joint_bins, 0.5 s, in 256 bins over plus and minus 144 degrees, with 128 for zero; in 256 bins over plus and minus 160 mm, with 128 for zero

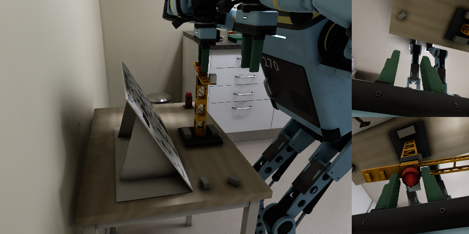R joints 127 19 -81 115 103 -97 -75, 373 -26 257, 0 1 -100, -13 -99 -1, 36. L joints 133 51 -73 131 -63 105 84, 338 203 312, 0 1 -100, -3 -100 -1, 35. Torso joints 391. Base. Camera 668 781 456, -23 -89 -40, -97 25 1

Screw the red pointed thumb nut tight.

124 127 132 128 126 125 79 50 128 128 128 128 128 128 128 81 129 128 128 128
